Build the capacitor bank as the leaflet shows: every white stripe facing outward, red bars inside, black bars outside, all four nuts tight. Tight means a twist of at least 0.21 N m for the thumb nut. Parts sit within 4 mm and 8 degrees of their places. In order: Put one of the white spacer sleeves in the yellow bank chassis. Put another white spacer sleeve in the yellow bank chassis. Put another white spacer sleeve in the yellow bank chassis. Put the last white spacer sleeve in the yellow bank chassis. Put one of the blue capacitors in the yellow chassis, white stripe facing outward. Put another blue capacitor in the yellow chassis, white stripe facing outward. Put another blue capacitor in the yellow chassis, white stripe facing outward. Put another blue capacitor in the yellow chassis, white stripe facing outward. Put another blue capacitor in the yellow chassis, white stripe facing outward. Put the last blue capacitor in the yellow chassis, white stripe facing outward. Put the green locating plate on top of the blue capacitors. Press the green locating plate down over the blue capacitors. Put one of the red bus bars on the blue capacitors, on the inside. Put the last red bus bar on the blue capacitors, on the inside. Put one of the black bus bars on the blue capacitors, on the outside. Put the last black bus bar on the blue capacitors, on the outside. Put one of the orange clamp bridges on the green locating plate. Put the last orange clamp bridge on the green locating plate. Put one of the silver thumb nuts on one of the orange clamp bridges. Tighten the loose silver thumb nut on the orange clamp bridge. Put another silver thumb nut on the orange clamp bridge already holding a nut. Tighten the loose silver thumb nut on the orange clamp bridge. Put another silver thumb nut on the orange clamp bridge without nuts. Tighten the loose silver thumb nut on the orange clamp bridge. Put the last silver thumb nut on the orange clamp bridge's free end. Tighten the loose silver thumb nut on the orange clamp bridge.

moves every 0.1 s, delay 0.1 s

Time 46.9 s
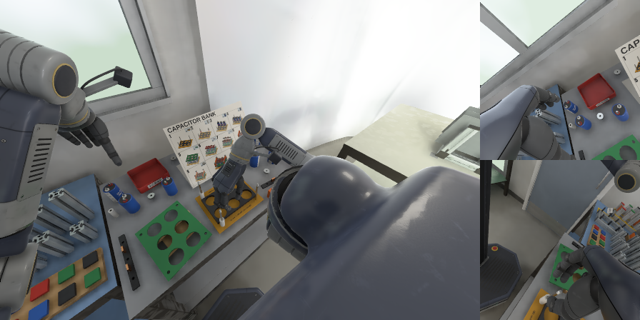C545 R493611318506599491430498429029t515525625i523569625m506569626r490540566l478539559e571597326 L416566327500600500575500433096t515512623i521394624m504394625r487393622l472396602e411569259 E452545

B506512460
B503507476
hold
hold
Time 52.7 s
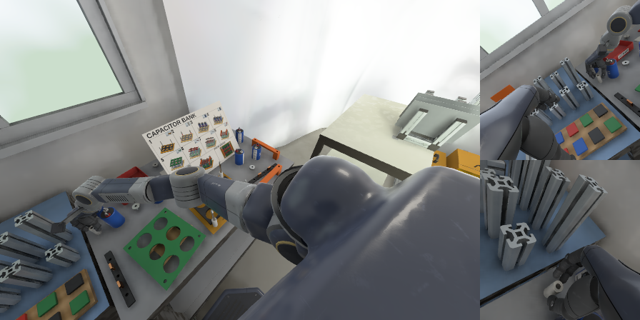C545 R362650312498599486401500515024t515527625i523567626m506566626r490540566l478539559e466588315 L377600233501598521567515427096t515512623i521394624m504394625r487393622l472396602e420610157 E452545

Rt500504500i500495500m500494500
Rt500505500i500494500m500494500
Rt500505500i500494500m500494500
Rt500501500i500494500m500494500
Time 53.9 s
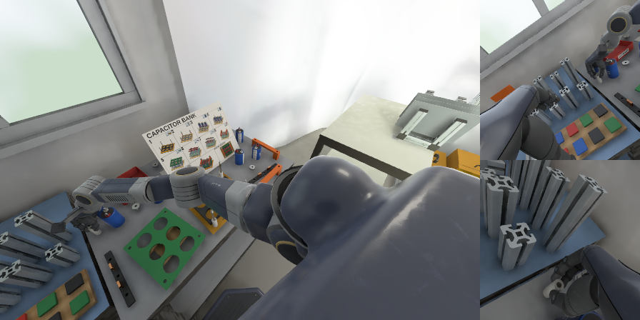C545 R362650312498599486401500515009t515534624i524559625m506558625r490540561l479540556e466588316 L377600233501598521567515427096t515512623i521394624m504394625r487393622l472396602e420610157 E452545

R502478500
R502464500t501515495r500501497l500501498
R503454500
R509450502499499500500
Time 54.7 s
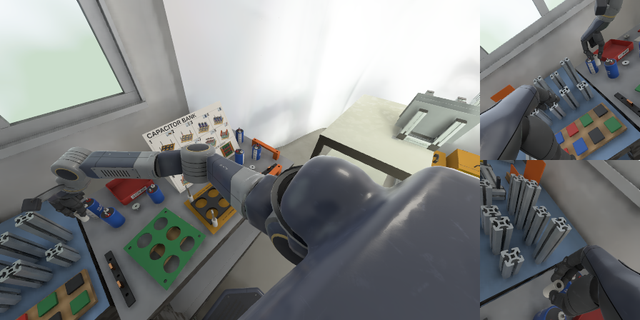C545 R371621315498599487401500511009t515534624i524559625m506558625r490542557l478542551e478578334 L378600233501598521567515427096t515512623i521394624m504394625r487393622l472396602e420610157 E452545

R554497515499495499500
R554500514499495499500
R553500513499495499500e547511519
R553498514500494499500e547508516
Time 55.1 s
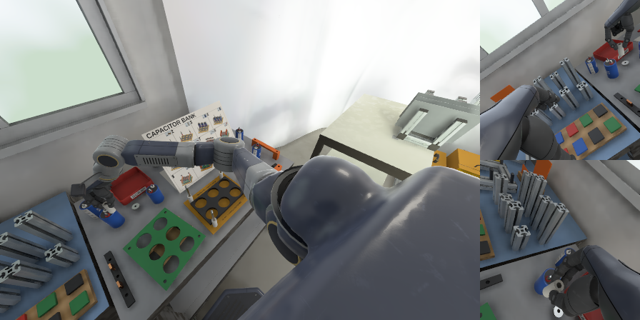C545 R393620321499599486400499505009t515534624i524559625m506558625r490542556l478542551e498584344 L377599233501598521567515427096t515512623i521394624m504394625r487393622l472396602e420610156 E452545

R552498515500494499500e547507512
R552498514499495500500
R553497514499495500500
R553496514499495499500
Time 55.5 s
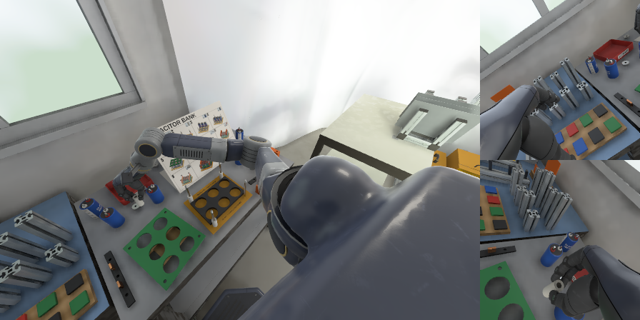C545 R418619328500599486400499497009t515534624i524559625m506558625r490542556l478542551e519588348 L377600233501598521567515427096t515512623i521394624m504394625r487393622l472396602e420610156 E452545

R552497513499495499500e545506498
R552497513500495499500e546505495
R553498514500495499500e545505491
R553497514499495500500
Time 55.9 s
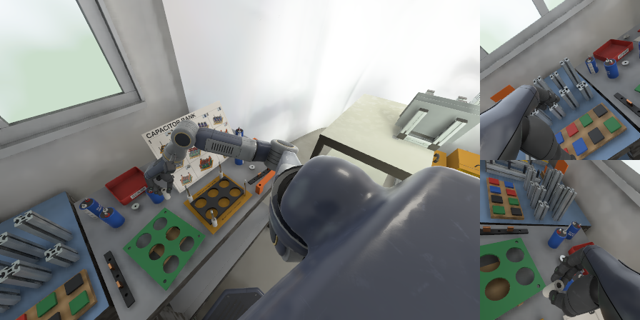C545 R441617335501599487401500490009t515534624i524559625m506558625r490542556l478542551e540591346 L377599233501598521567515427096t515512623i521394624m504394625r487393622l472396602e419610156 E452545

R553498514499494500500
R552499514500494500500
R551499514500495499500t500515495r500501499e536503482
R551499515499495499500e534501481
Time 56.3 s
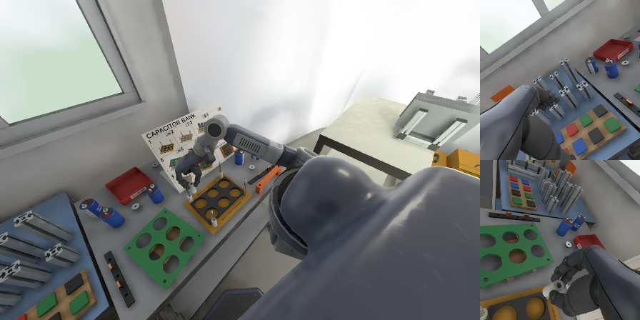C545 R463617341502599487402500482009t515534624i524559625m506558625r490542556l478542551e557594338 L377599233501598521567515427096t515512623i521394624m504394625r487393622l472396602e419610156 E452545

R552499514499495500500e531502479
R553499514500495500500e529502478
R552498514500495500500e525500480
R550497513500495500500e522497482
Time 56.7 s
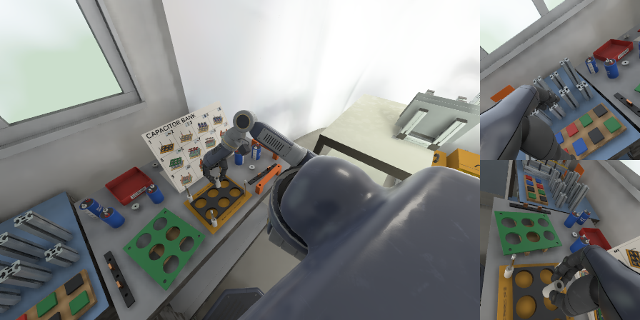C545 R483616347503599487403500476009t515534624i524559625m506558625r490543556l478542551e570595328 L377599233501598521567515427096t515512623i521394624m504394625r487393622l472396602e419610156 E452545

R548497512500495499500
R539497510500496499500
R529498508499497500500
R516499504
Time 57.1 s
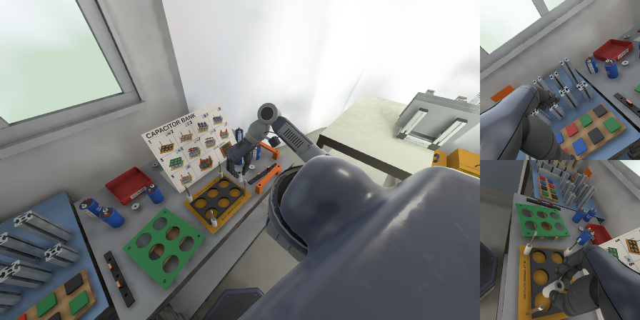C545 R501615352504599487405500470009t515534624i524559625m506558625r490543556l478542551e576594323 L377599233501598521567515427096t515512623i521394624m504394625r487393622l472396602e419610157 E452545

R506499501
hold
hold
hold
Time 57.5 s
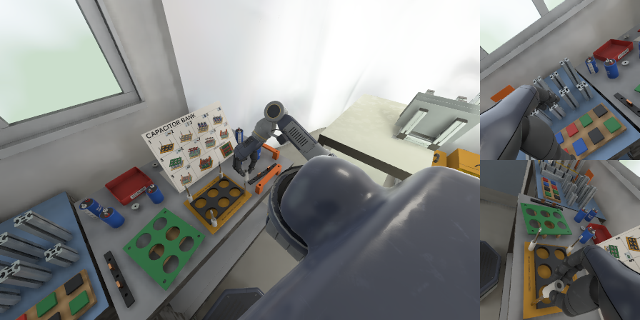C545 R504615352504599486405500469009t515534624i524559625m506558625r490543556l478542551e577594322 L377599233501598521567515427096t515512623i521394624m504394625r487393622l472396602e419610157 E452545

hold
hold
R500500499
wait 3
R501501499502500501500
R501503499504500503500
R502505499505500505500
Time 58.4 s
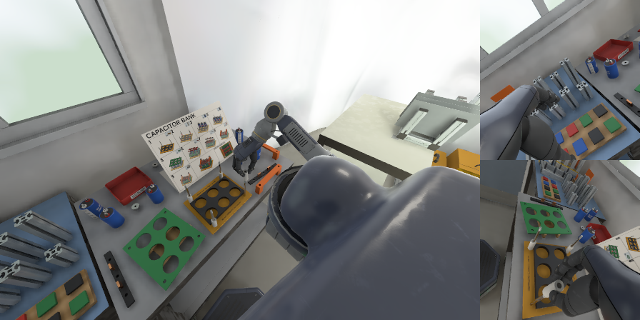C545 R504616353501599490405498469009t515534624i524559625m506558625r490543556l478542551e577595321 L377599233501598521567515427096t515512623i521394624m504394625r487393622l472396602e419610156 E452545

R502505500505500505500
R501505500
R501505499
R501505499
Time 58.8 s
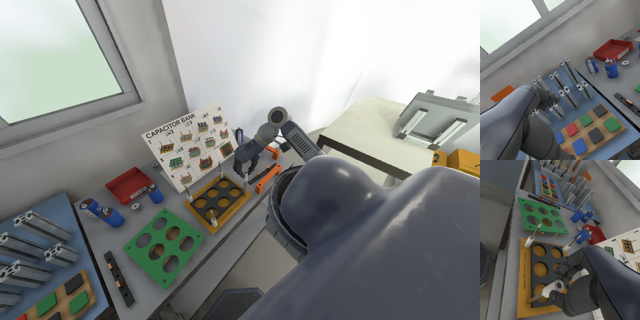C545 R504618353498600493405496469009t515534624i524559625m506558625r490543556l478542551e577598317 L377599233501598521567515427096t515512623i521394624m504394625r487393622l472396602e419610157 E452545

R501505499
R501505499e501500498
R501504500e501499499
hold
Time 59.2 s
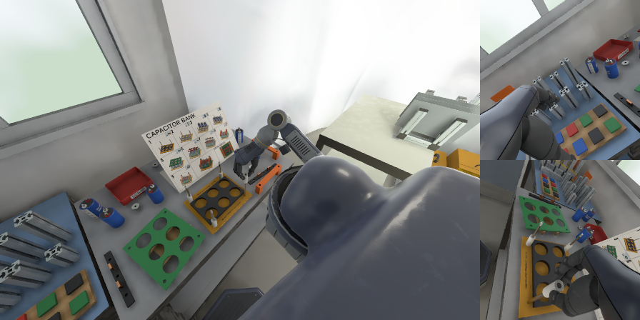C545 R504621353498600493405496469009t515534624i524559625m506558625r490543556l478542551e578599317 L377599233501598521567515427096t515512623i521394624m504394625r487393622l472396602e419610157 E452545

hold
R500511499
R500523499
R500530499
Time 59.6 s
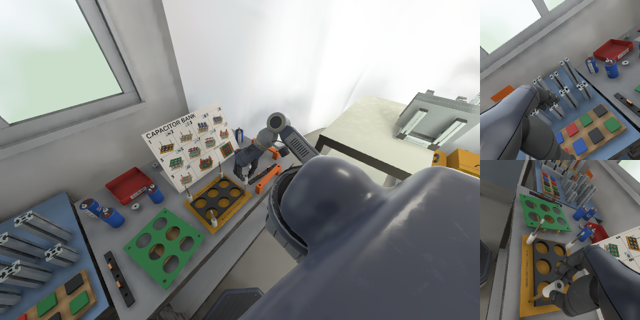C545 R504626353498600493405496469009t515534624i524559625m506558625r490543556l478542551e577602315 L377600233501598521567515427096t515512623i521394624m504394625r487393622l472396602e419610157 E452545

R500533499e497513488
R501534498e497513488
R501533498e496513488
R500530499e495511491
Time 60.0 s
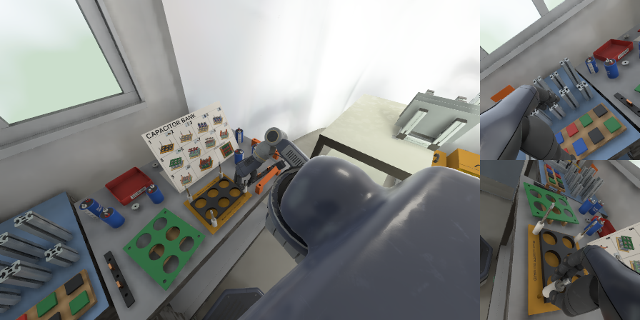C545 R504641353498600493405496469009t515534624i524559625m506558625r490543556l478542551e575608310 L377599233501598521567515427096t515512623i521394624m504394625r487393622l472396602e419610157 E452545

R500525500e496508493
R500514500
R501504500
hold
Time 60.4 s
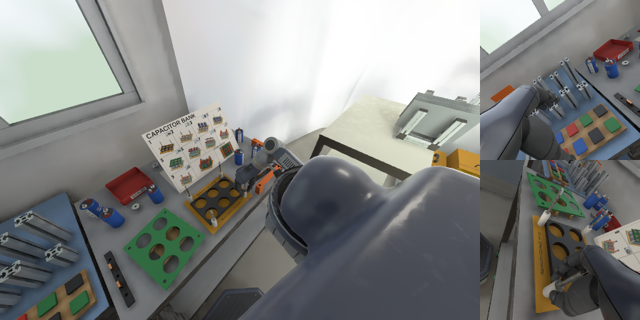C545 R504648353498600493405496469009t515534624i524559625m506558625r490543556l478542551e574610308 L377600233501598521567515427096t515512623i521394624m504394625r487393622l472396602e419610157 E452545

Rt499515495m500492496
Rt499511496i499494498m500494497
Rt500504499i500498499m500498499
R501500499t500499500i500501500m500501500
Rt500498500i500502500m500502500
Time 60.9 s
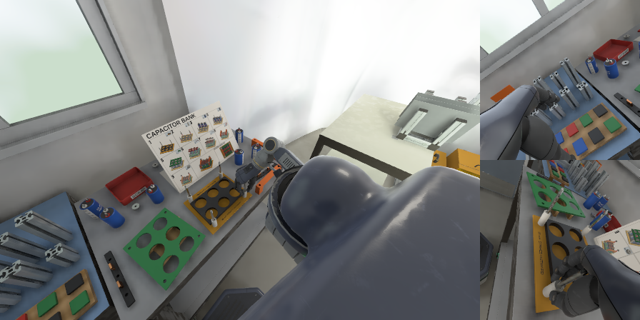C545 R504648353498600493405496469010t515533624i524559625m506558625r490543556l478542551e574610308 L377600233501598521567515427096t515512623i521394624m504394625r487393622l472396602e419610157 E452545

Rt500497500i499503500m500503500
Rt500496500i500504500m500504500
Rt500493500i500509500m500511500r500498504l500499504
Ri500507500m500508500l500499503
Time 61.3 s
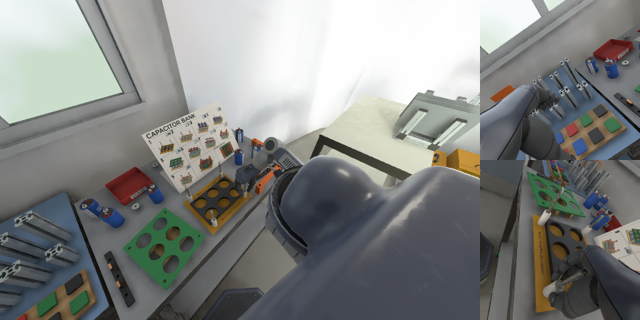C545 R504648353498600493405496469018t515529624i524563625m506562625r490543556l478542551e574610308 L377600233501598521567515427096t515512623i521394624m504394625r487393622l472396602e419610157 E452545

Ri500504500m500505500r500498507l501498506
Rt500499500l500500503
Rr500500504l500500503
Rr500500502l500500502
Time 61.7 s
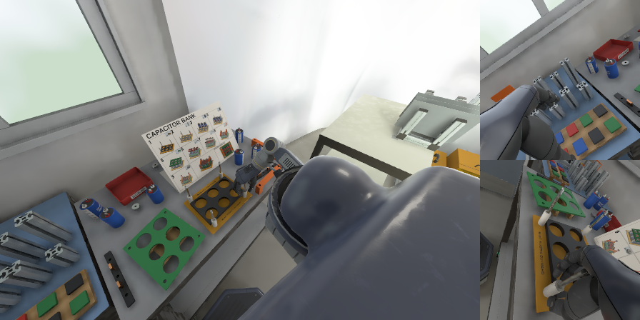C545 R504648353498600493405496469029t515525624i524569625m506569625r490541563l478540556e574610308 L377600233501598521567515427096t515512623i521394624m504394625r487393622l472396602e419610157 E452545

R501497499r500500502
R501486499r500500502
R502474500l500500501
R502463500
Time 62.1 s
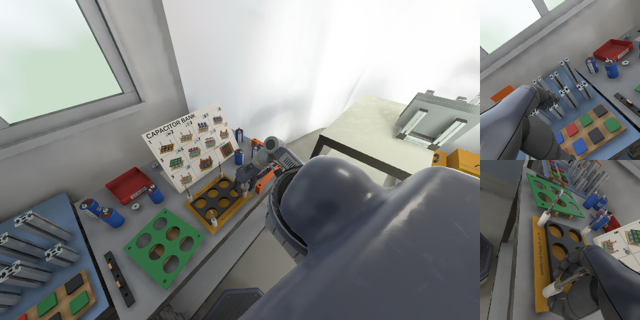C545 R504644353498600493405496469029t515525624i524569625m506569625r490541565l478540558e575608309 L377600233501598521567515427096t515512623i521394624m504394625r487393622l472396602e419610157 E452545

R500455500e508483514
R494454498500502500500l501499501e506481517
R486459497499505500500e502483518
R471473498499509500500e494490519
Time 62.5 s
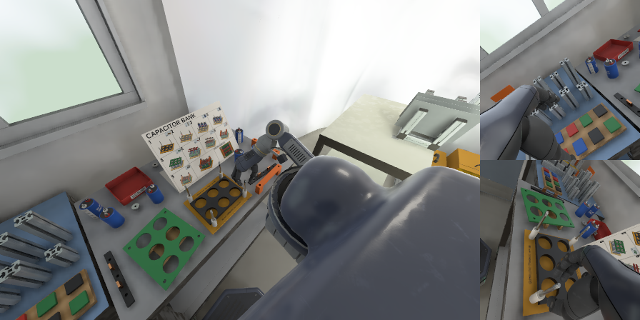C545 R501623353498600493404496472029t515525624i524569625m506569625r490541566l479539560e577600316 L377599233501598521567515427096t515512623i521394624m504394625r487393622l472396602e419610157 E452545

R457487499499514500500e486497520
R449494500499516500500e481499522
R447496499499516500500e478497524
R447496497499516500500
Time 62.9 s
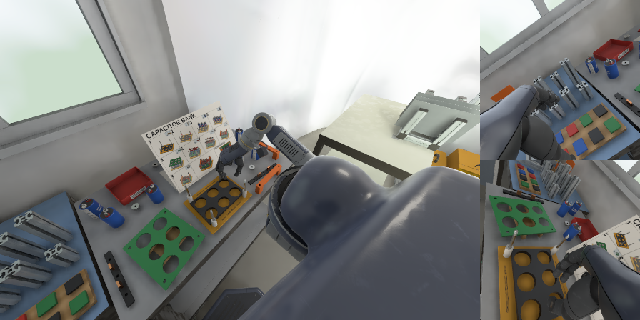C545 R483619353497600492400497491029t515525624i524569625m506569625r490541566l479539560e569599326 L377599233501598521567515427096t515512623i521394624m504394625r487393622l472396602e419610157 E452545

R448496496499517500500
R448498497499517500500
R449501497499517500500
R449504497500516500500
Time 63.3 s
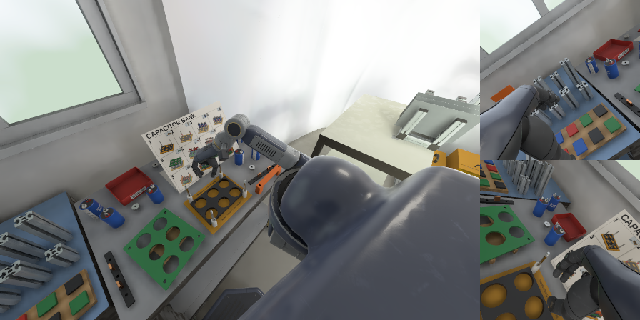C545 R460618351496599491401498516029t515525624i524569625m506569625r490541566l479539560e556597337 L377600233501598521567515427096t515512623i521394624m504394625r487393622l472396602e419610157 E452545

R448507498500516500500e460495521
R449509498499517500500e457496517
R451511498499517500500e455498512
R451512499499516501500e453499508
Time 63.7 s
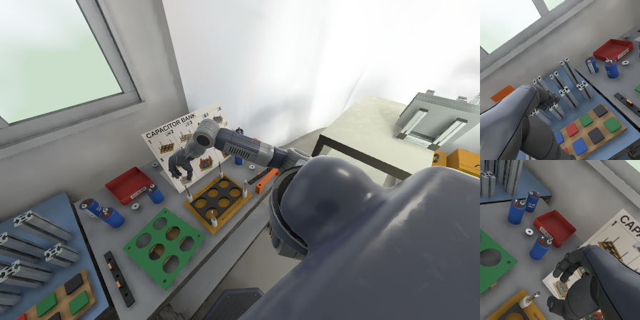C545 R438621350495599490408499539029t515525624i524569625m506569625r490541566l479539560e537595344 L377600233501598521567515427096t515512623i521394624m504394625r487393622l472396602e419610156 E452545

R451512500500516501500e452498506
R451511500500516500500
R453511499500515500500
R462510499500513501500
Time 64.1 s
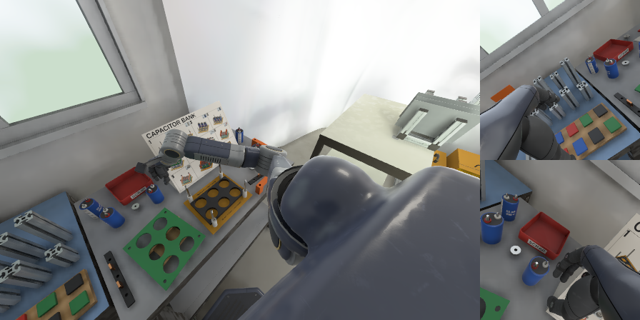C545 R416626350492599489419500559029t515525624i524569625m506569625r490541566l479539560e516594345 L377599233501598521567515427096t515512623i521394624m504394625r487393622l472396602e419610156 E452545

R473508499500510501500
R487504500500506501500
R497501500
hold
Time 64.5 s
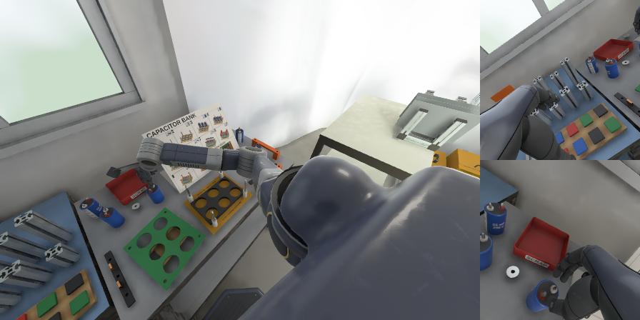C545 R406629349490599490427500569029t515525624i524569625m506569625r490541566l479539560e508594344 L377600233501598521567515427096t515512623i521394624m504394625r487393622l472396602e420610156 E452545

hold
hold
R501500500
R501500501
R502500501
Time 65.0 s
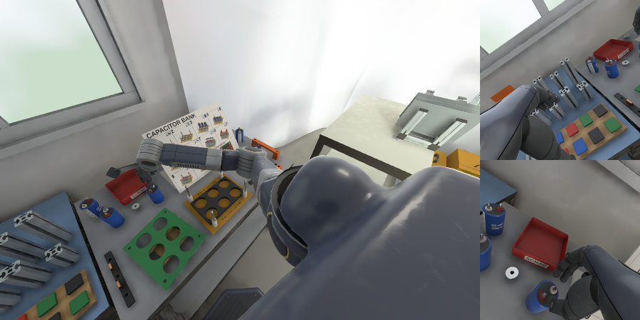C545 R406629349490599490427500569029t515525624i524569625m506569625r490541566l479539560e508594344 L377600233501598521567515427096t515512623i521394624m504394625r487393622l472396602e420610156 E452545

hold
hold
hold
Rt500491500i500509500m500509500
Rt500483500i500517500m500517500
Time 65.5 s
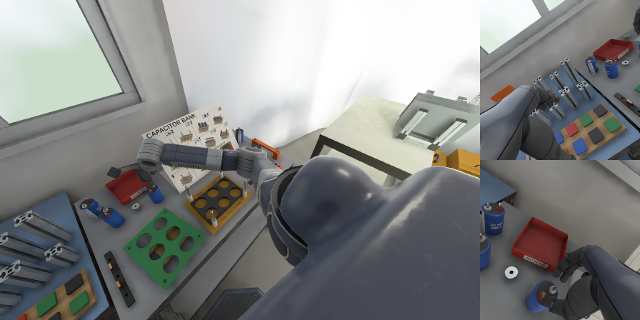C545 R406629350490599490427500569032t515523624i524570625m506571625r490541566l479539560e508594344 L377599233501598521567515427096t515512623i521394624m504394625r487393622l472396602e420610156 E452545

Rt500483500i500517500m500517500
Rm500510500
hold
hold
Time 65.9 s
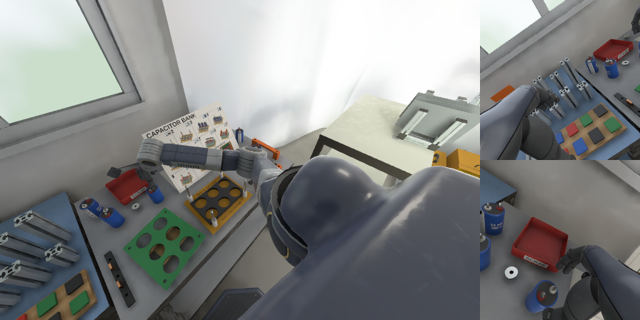C545 R406629350490599490427500569065t515507624i524587625m506587625r490541566l479539560e508594344 L377599233501598521567515427096t515512623i521394624m504394625r487393622l472396602e420610156 E452545

hold
hold
R501504500
R501512500
R501518500
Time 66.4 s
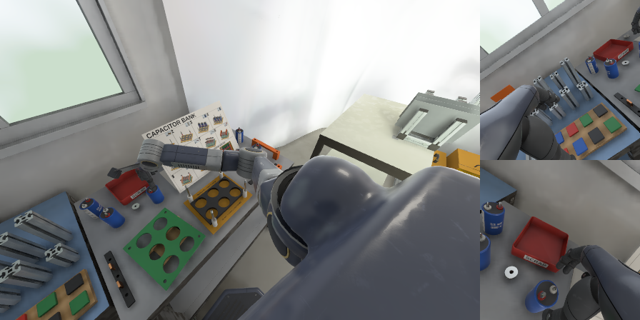C545 R406632350490599490427500569066t515506624i524587625m506587625r490541566l479539560e509595343 L377599233501598521567515427096t515512623i521394624m504394625r487393622l472396602e420610156 E452545

R501520500e501506497
R501520500
R502518500
R503512500
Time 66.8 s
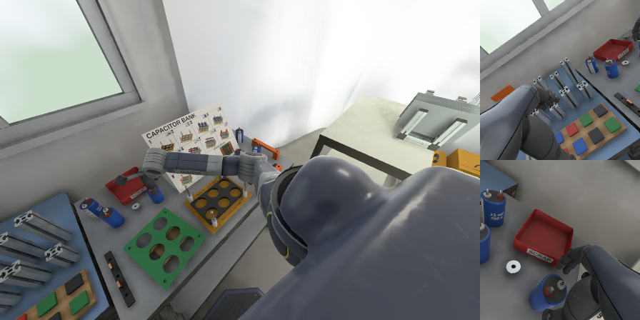C545 R406641350490599490427500569066t515506624i524587625m506587625r490541566l479539560e510598342 L377600233501598521567515427096t515512623i521394624m504394625r487393622l472396602e420610156 E452545

R502505500
hold
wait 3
R501498499
hold
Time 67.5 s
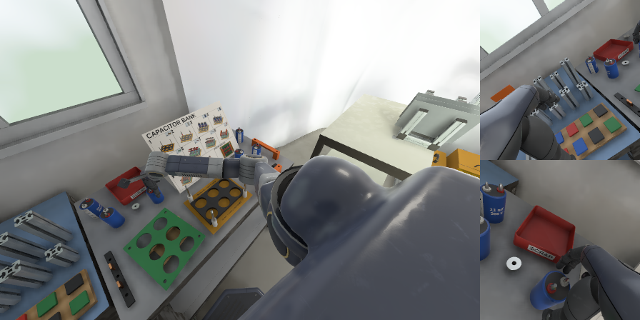C545 R406642350490599490427500569066t515506624i524587625m506587625r490541566l479539560e510599341 L377600233501598521567515427096t515512623i521394624m504394625r487393622l472396602e420610156 E452545

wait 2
Rt500506500i500494500m500495500
hold
Rt500506500m500495500
Rt500505500i500495500m500495500
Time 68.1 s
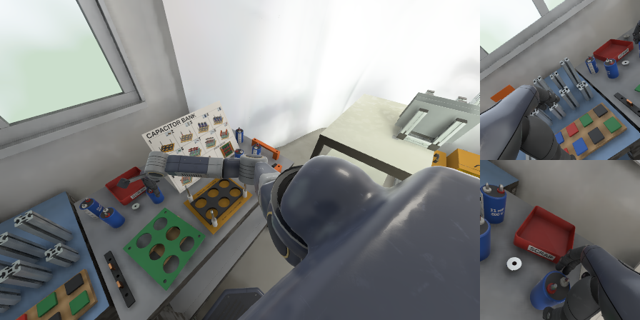C545 R406641350490599490427500569055t515512624i524582625m506582625r490541566l479539560e510599341 L377600233501598521567515427096t515512623i521394624m504394625r487393622l472396602e420610156 E452545

Rt500504500i500495500m500495500
Rt500504500i500495500m500495500
Rt500504500i500495500m500495500
Rt500499500i500495500m500495500
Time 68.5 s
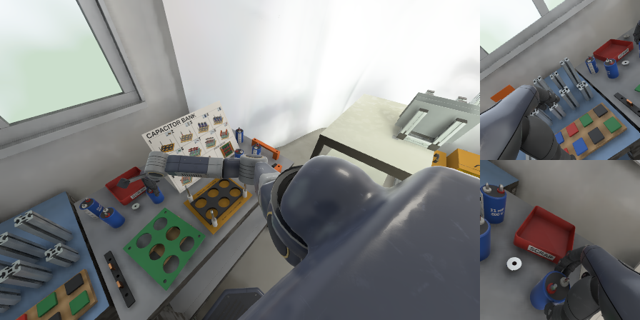C545 R406641350490599490427500569046t515515624i524577625m506576626r490541566l479539560e510599341 L377600233501598521567515427096t515512623i521394624m504394625r487393622l472396602e420610156 E452545

Ri500501500m500495500
Rt501504500i499499500m500498500
Rt501514498i499496499m500497498r500500498l500501498
Rt502522496i499491498m500493497r500500497l501500497
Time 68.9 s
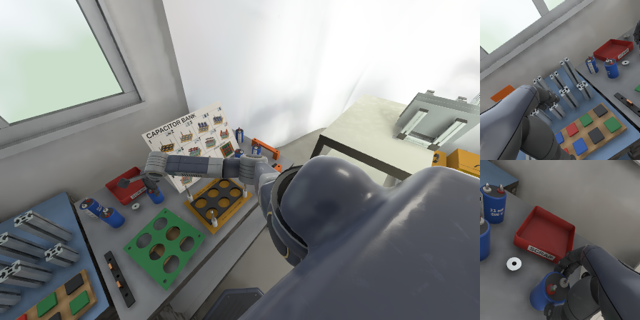C545 R406641350490599490427500569046t515514624i524576625m506574626r490541566l479539560e510599341 L377600233501598521567515427096t515512623i521394624m504394625r487393622l472396602e420610156 E452545

Rt501522496i499490498m500491497
Ri499488498m500490497r500500497l501500497
Rr500500497
R502494499l500500498
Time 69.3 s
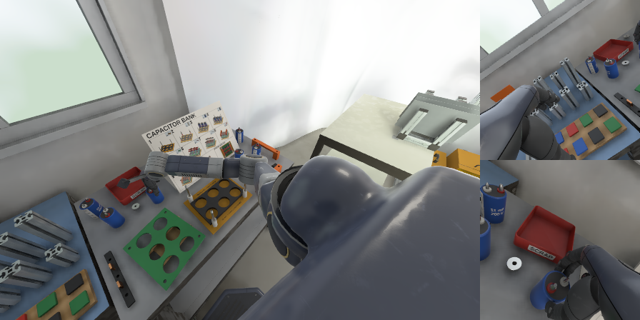C545 R406642350490599490427500569043t515517624i524575625m506574625r490540562l479539556e510599341 L377600233501598521567515427096t515512623i521394624m504394625r487393622l472396602e420610156 E452545

R502485499r500500497l500500498
R509475500500498500500
R522468500500493500500t502521496r500501497l500501498e518488510
R532464501500489500500
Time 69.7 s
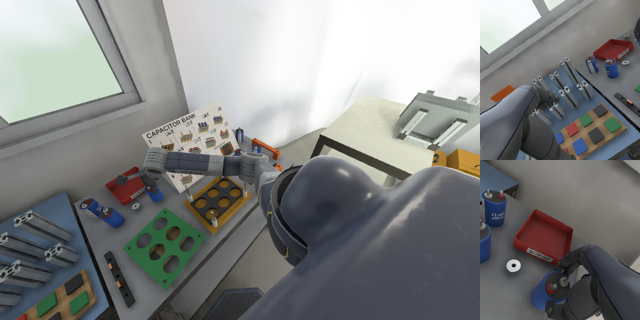C545 R409634349491599490426500567043t514517624i524575625m506574625r490540559l479539554e514596344 L377600233501598521567515427096t515512623i521394624m504394625r487393622l472396602e420610156 E452545

R537465502500487500500
R539466503500487500500m500491498r499501498l500501499
R539466504500486500500
R540466504499486500500e533487504
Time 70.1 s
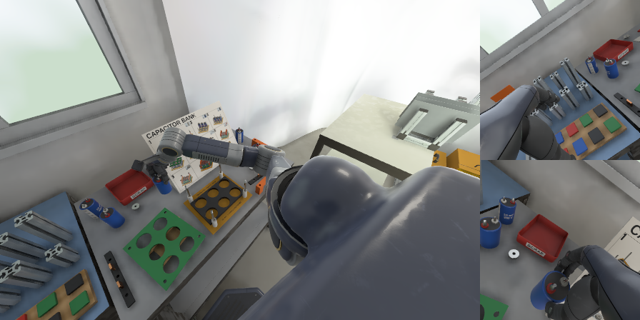C545 R427618351493599489413499549043t515517624i524575625m506574625r490542557l478541552e528593346 L377600233501598521567515427096t515512623i521394624m504394625r487393622l472396602e420610156 E452545

R541466503499486499500
R542466503500486499500
R543467503500485500500
R543482504499485500500
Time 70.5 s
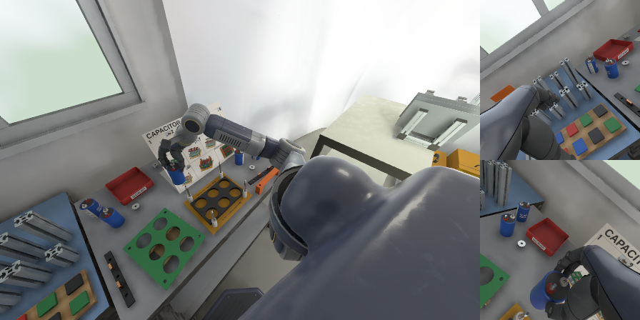C545 R442606352495599488406500533042t515517624i524575625m506574625r490542556l478541552e542588347 L377600233501598521567515427096t515512623i521394624m504394625r487393622l472396602e420610156 E452545

R541506504499486500500
R535527504499488500500e527521481
R528540503500491500500e522525478
R523545503500493500500e516526477
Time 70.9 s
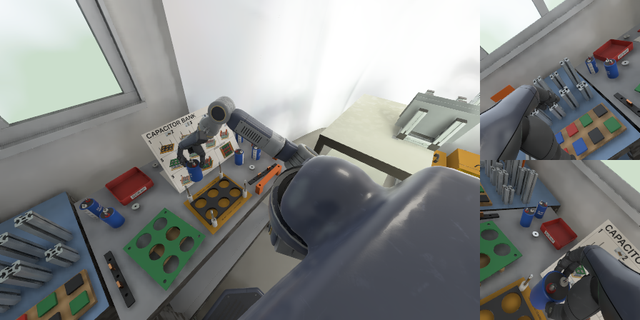C545 R458611355497599486401499514042t515517624i524575625m506574625r490542556l478541552e553596339 L377599233501598521567515427096t515512623i521394624m504394625r487393622l472396602e419610156 E452545

R521546503500493500500e513524477
R518540502500494500500
R514530500500495499500
R508518499
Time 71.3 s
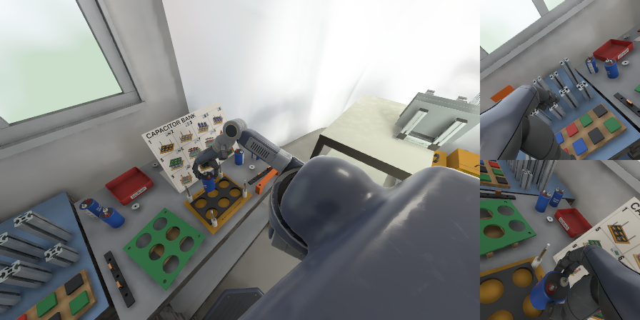C545 R466629356499599486400499505042t515517624i524575625m506574625r490542556l478541552e558605330 L377599233501598521567515427096t515512623i521394624m504394625r487393622l472396602e419610156 E452545

R504508499500499500500
hold
hold
hold
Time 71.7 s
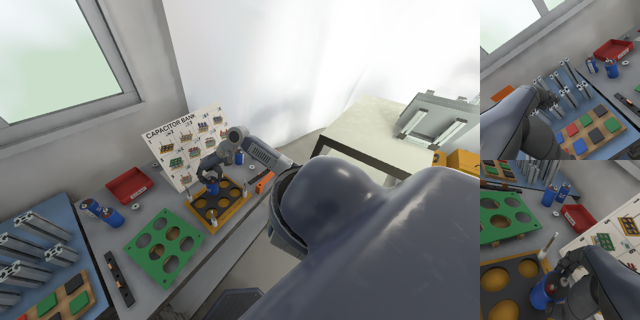C545 R468633356499599486400500503042t515517624i524575625m506574625r490542556l478541552e558606329 L377599233501598521567515427096t515512623i521394624m504394625r487393622l472396602e419610156 E452545

hold
hold
R500499498
hold
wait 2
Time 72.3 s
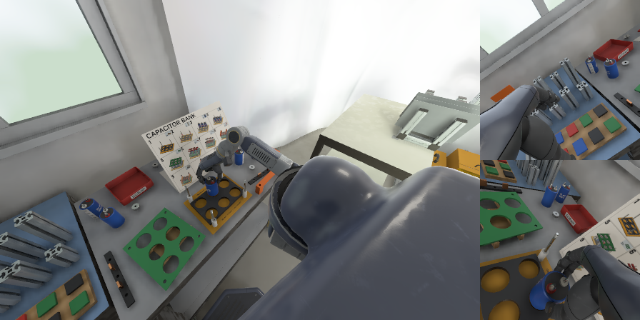C545 R468633355499599486400500503042t515517624i524575625m506574625r490542556l478541552e558606329 L377599233501598521567515427096t515512623i521394624m504394625r487393622l472396602e419610156 E452545

R500500500
R500502500500499500500t503521496r500501499l500501499
R500504500500498500500
R499504500500498500500
